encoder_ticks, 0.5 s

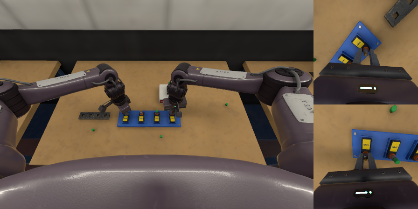R joints 74 26 -99 89 -74 -15 143, 449 -90 62, 0 -1 -100, -16 99 0, 13. L joints 68 41 -92 94 -74 -17 88, 450 180 60, 0 0 -100, 80 60 0, 23. Torso joints 869. Base. Head 0 60. Camera 123 0 704, 50 0 -86, 0 -100 0
2884,2346,923,3065,1209,1879,3675,13,2827,2520,999,3120,1206,1850,3044,23,869,0,0,2048,2048,2726

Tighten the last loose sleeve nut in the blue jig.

2889,2346,912,3068,1219,1882,3665,28,2818,2520,1012,3118,1198,1844,3452,0,870,0,0,2048,2050,2725
